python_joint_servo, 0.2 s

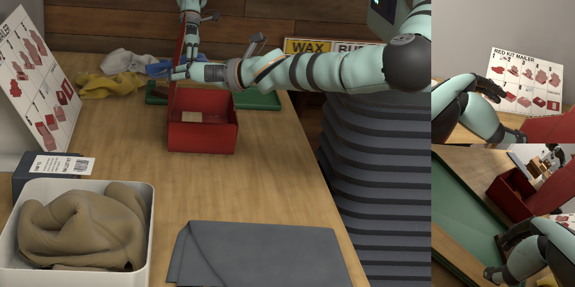R joints 84 57 -134 57 -13 68 38, 497 -366 79, 0 0 -100, 5 100 0, 37, tips 13 15 104, 18 64 105, 4 65 105. L joints 43 71 -61 114 -7 -27 164, 522 175 217, 34 -82 -46, -94 -32 -12, 59, tips 13 -3 105, 18 -74 105, 3 -75 105. Torso joints 314. Base. Camera 569 1490 645, -8 -91 -40, -100 5 7
right.servo_j([1.466, 0.999, -2.336, 0.994, -0.232, 1.186, 0.658])
right.gripper.move(0.037)
right.move_thumb(0.013, 0.015, 0.104)
right.move_index(0.018, 0.064, 0.105)
right.move_middle(0.004, 0.065, 0.105)
left.servo_j([0.747, 1.232, -1.071, 1.990, -0.126, -0.465, 2.861])
left.gripper.move(0.059)
left.move_thumb(0.013, -0.003, 0.105)
left.move_index(0.018, -0.074, 0.105)
left.move_middle(0.003, -0.075, 0.105)
torso.move(0.314)
base.move(0.000, 0.000, 0.000)

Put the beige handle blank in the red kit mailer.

right.servo_j([1.360, 0.954, -2.254, 0.849, -0.315, 1.282, 0.597])
right.move_thumb(0.013, 0.015, 0.105)
right.move_index(0.018, 0.065, 0.105)
right.move_middle(0.004, 0.064, 0.105)
left.servo_j([0.744, 1.230, -1.069, 1.990, -0.129, -0.465, 2.863])
left.move_thumb(0.013, -0.003, 0.104)
